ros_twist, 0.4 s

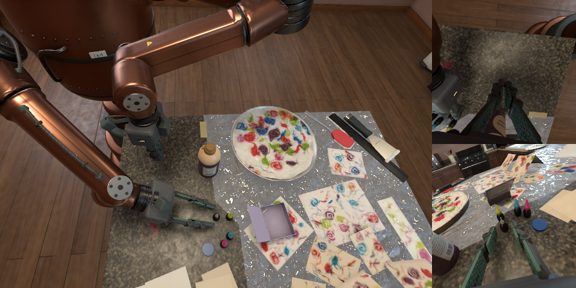R 624 354 33, 15 84 -52, 98 -18 -1, 37. L 456 218 98, 0 0 -100, -99 17 0, 5. Camera 763 323 684, -49 10 -87, 8 99 7

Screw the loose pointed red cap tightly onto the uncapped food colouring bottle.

right_twist: {linear: {x: 0.003, y: 0.020, z: -0.016}, angular: {x: 0.00, y: -0.01, z: 0.00}}
right_gripper: {position: 0.000}
left_twist: {linear: {x: 0.132, y: 0.166, z: 0.109}, angular: {x: -0.01, y: 0.01, z: 0.65}}
left_gripper: {position: 0.000}
